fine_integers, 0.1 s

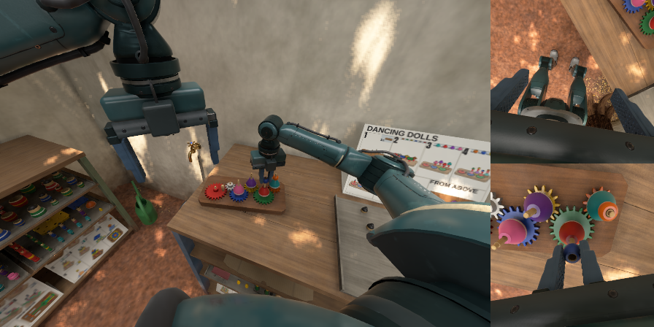R 486 -273 127, 0 0 -100, -22 -98 0, 20. L 352 -14 377, 0 0 -100, 0 -100 0, 110. Base. Camera 109 -33 550, 72 -30 -62, -39 -92 0
48607,-27329,12667,31219,-3440,39,2043,35209,-1411,37651,31416,8,-3,11000,0,0,0

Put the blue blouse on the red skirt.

48545,-27251,12229,31220,-3439,48,1267,35208,-1414,37651,31417,7,-3,11000,3,-1,0
